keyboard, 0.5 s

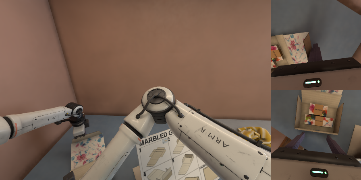R -162 537 117, -12 96 25, 91 0 42, 100. L -319 513 410, -7 98 16, -41 -17 89, 0. Base. Camera 582, 0 39 92, 100 0 0

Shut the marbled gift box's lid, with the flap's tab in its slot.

R> a3 f1 w5 L> d23 r44 s53 k13 l6
